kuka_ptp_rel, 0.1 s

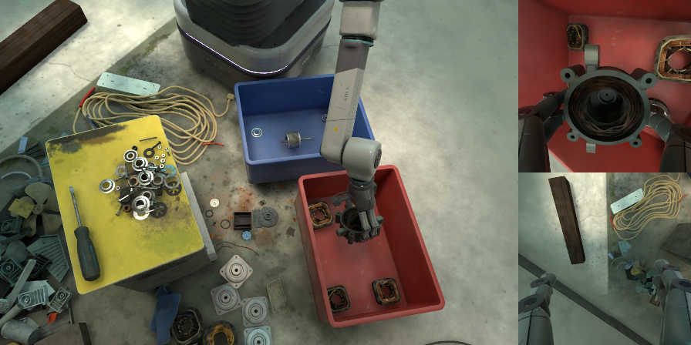R joints 74 53 -34 106 68 -111 -55, 692 -392 652, 0 0 -100, 0 100 0, 126, tips 0 -75 146, 12 74 147, -12 74 147. L joints 26 24 9 47 2 -27 48, 464 700 155, 26 41 -87, -54 -69 -48, 84, tips 0 54 145, 12 -48 147, -12 -47 147. Torso joints 5. Camera 850 593 1037, -36 -21 -91, -59 81 4

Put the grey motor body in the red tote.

L: PTP_REL {A1 0.09, A2 -0.15, A3 0.07, A4 -0.34, A5 -0.61, A6 0.43, A7 0.33}
L: GRIP(68.9)
